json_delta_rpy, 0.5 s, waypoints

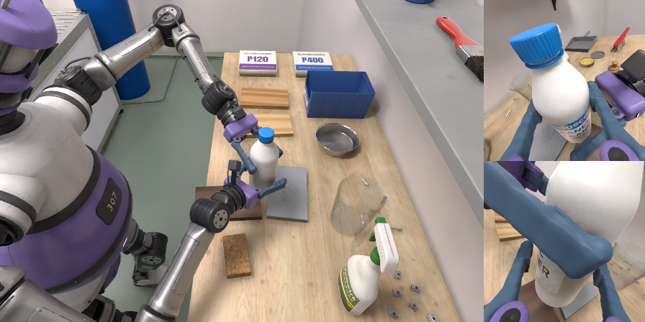R 578 73 155, 62 76 -19, 78 -63 0, 100. L 574 65 216, 60 -71 -36, -76 -64 0, 71. Camera 532 -440 779, -2 66 -75, 100 3 0

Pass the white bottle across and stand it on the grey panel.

{"right": {"position": {"x": -0.2, "y": -0.2, "z": 0.4}, "grip": 0.61}, "left": {"position": {"x": -0.4, "y": -0.2, "z": 1.1}, "rotation": {"roll": 0.0, "pitch": -0.1, "yaw": 0.0}, "grip": 0.55}}
